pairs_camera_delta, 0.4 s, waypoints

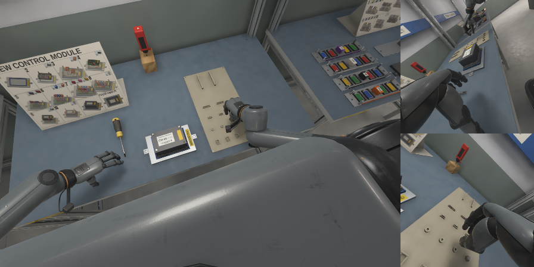R 131 -81 784, 1 31 95, -32 -90 29, 16, tips 17 31 124, 25 63 124, 6 63 124, -13 40 67. L -373 156 715, 9 30 95, -65 74 -17, 96, tips 17 16 120, 29 -109 121, 6 -110 123, -18 -110 119. Base. Head -20 66. Camera 1637, 0 -40 -91

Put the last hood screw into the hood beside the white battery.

R: position x=+64 y=-3 z=+27 rotation rx=+0.1 ry=+0.1 rz=+0.1 grip=+1 thumb thumb_x=+0 thumb_y=+0 thumb_z=+0 index index_x=+0 index_y=+0 index_z=+0 middle middle_x=+0 middle_y=+0 middle_z=+1 ring ring_x=+0 ring_y=+0 ring_z=-1 | L: position x=+0 y=+0 z=+0 thumb thumb_x=+0 thumb_y=+0 thumb_z=+0 index index_x=+0 index_y=+0 index_z=+0 middle middle_x=+0 middle_y=+0 middle_z=+0 ring ring_x=+0 ring_y=+0 ring_z=+0 | head pan=+0.1 tilt=+0.0
